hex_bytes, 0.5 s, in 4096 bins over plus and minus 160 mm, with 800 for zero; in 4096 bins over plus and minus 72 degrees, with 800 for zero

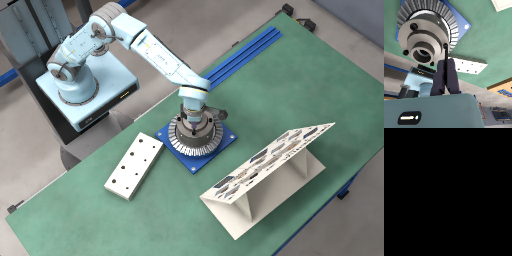R -42 1253 725, -4 100 -3, 0 -3 -100, 5. Base. Camera 1453, -3 87 49, 100 4 0

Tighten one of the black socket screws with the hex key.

80C7ED7FD7FF8017F8FFF800800800
